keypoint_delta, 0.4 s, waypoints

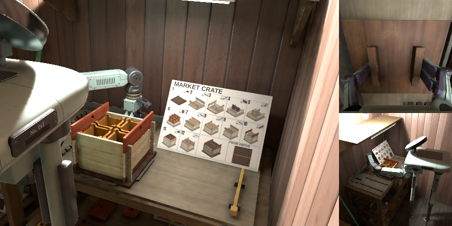R -133 624 1208, 0 100 0, -34 0 -94, 109. Base. Camera 663, 2 41 91, 100 -6 0

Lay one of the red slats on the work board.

R500500500503500510496501490 B500500500
